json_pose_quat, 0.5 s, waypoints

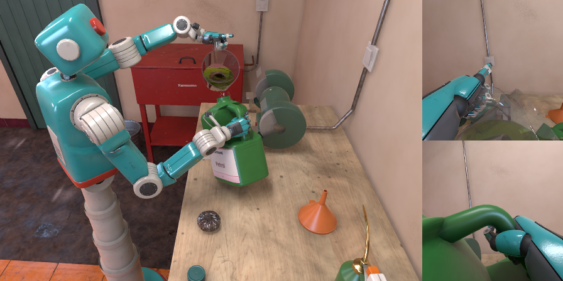R 428 -272 1157, 91 36 -21, 41 -76 50, 0, tips 24 43 67, 13 23 47, 4 22 47, -6 19 44, -14 19 43. L 490 -110 1306, -3 -79 -61, -95 21 -23, 0, tips 42 -63 52, 14 -25 42, 3 -25 40, -8 -25 38, -19 -29 37. Camera -166 -793 1657, 52 61 -60, 75 -66 -1
{"right": {"position": [0.428, -0.272, 1.157], "rotation": [0.049, 0.699, 0.341, 0.627], "gripper": 0.000, "thumb": [0.024, 0.043, 0.067], "index": [0.013, 0.023, 0.047], "middle": [0.004, 0.022, 0.047], "ring": [-0.006, 0.019, 0.044], "little": [-0.014, 0.019, 0.043]}, "left": {"position": [0.490, -0.110, 1.306], "rotation": [0.269, 0.525, -0.729, 0.348], "gripper": 0.000, "thumb": [0.042, -0.063, 0.052], "index": [0.014, -0.025, 0.042], "middle": [0.003, -0.025, 0.040], "ring": [-0.008, -0.025, 0.038], "little": [-0.019, -0.029, 0.037]}}

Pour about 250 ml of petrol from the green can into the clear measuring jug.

{"right": {"position": [0.428, -0.272, 1.158], "rotation": [0.046, 0.702, 0.340, 0.625], "thumb": [0.023, 0.047, 0.065], "index": [0.015, 0.030, 0.035], "middle": [0.004, 0.029, 0.037], "ring": [-0.006, 0.028, 0.035], "little": [-0.014, 0.028, 0.029]}, "left": {"position": [0.490, -0.109, 1.307], "rotation": [0.268, 0.526, -0.730, 0.346], "thumb": [0.042, -0.063, 0.053], "index": [0.015, -0.027, 0.039], "middle": [0.003, -0.027, 0.036], "ring": [-0.008, -0.027, 0.035], "little": [-0.019, -0.029, 0.036]}}
